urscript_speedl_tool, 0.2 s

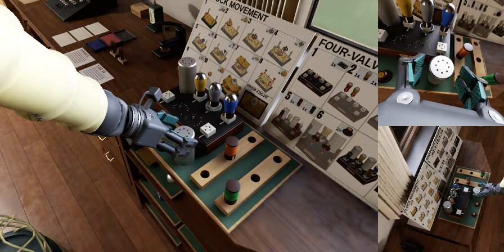R -31 482 421, 60 71 37, 53 0 -84, 80. Camera 596, -1 73 68, 100 1 0

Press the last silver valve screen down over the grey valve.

speedl(in_tool([-0.038, -0.003, 0.066, 0.00, 0.00, 0.00]), a=5)
rq_move(73)
